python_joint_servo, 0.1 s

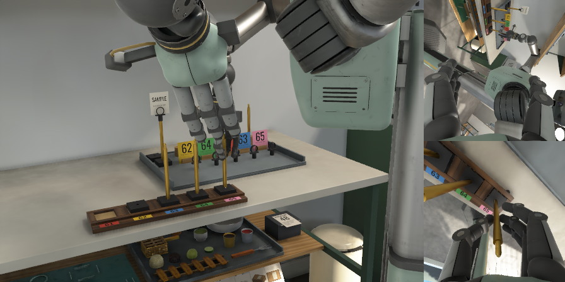R joints 107 55 -124 131 -69 -5 -103, 384 -261 142, 0 0 -100, -8 -100 0, 7, tips 0 -9 144, 23 22 146, 0 16 145, -23 22 147. L joints 55 143 -62 129 -40 84 -132, 205 366 450, 11 -87 -47, 24 -44 87, 126, tips 0 76 145, 23 -74 147, 0 -74 147, -23 -74 147. Torso joints 853. Base. Camera 14 924 527, 31 -91 -27, -95 -32 -3
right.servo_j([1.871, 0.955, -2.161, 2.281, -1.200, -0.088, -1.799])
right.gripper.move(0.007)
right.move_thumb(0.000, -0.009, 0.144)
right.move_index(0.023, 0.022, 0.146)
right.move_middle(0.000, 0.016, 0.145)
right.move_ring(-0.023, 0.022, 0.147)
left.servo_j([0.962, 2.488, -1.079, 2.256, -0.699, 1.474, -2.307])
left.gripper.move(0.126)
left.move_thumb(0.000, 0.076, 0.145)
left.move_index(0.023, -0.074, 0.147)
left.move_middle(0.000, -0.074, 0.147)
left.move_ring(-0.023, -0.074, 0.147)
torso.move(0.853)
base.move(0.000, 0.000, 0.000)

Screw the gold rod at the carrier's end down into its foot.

right.servo_j([1.882, 0.959, -2.148, 2.281, -1.216, -0.068, -1.319])
right.gripper.move(0.000)
right.move_thumb(0.000, 0.000, 0.140)
right.move_index(0.023, 0.022, 0.147)
right.move_middle(0.000, 0.005, 0.141)
left.servo_j([0.970, 2.491, -1.064, 2.253, -0.702, 1.488, -2.293])
torso.move(0.847)
